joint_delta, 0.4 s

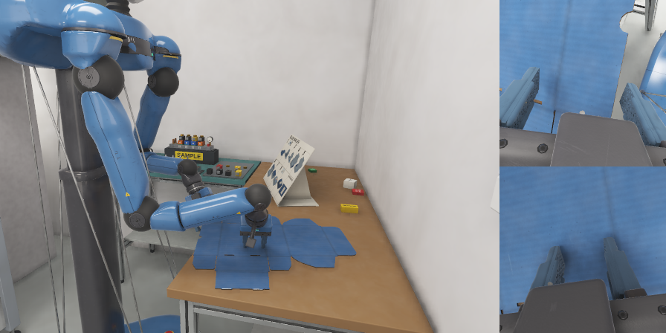R joints -8 7 99 29 -103 -81, 464 -58 21, -5 47 -88, 99 11 0, 47. L joints -32 -38 133 4 -58 -59, 291 68 22, 47 -37 -80, -88 -10 -47, 94. Torso joints 707. Base. Camera 512 -944 507, -8 96 -25, 100 9 3

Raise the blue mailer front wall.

R501502491500505497500 L497503479498518502500 B500500500
